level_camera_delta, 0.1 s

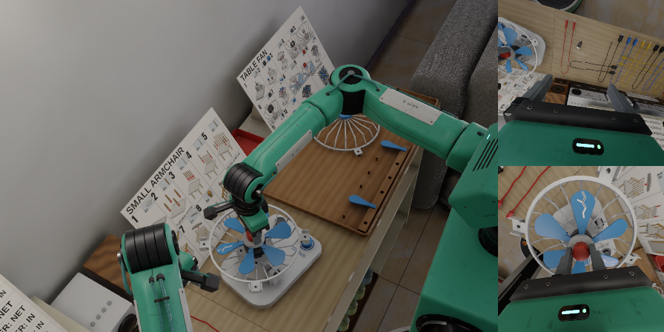R -106 1116 713, 0 100 0, -50 0 87, 33. L -224 894 420, 0 100 0, -48 0 -88, 110. Base. Camera 1322, -8 76 64, 99 10 0

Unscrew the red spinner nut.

R501496500500481500467 L500500500 B500500500
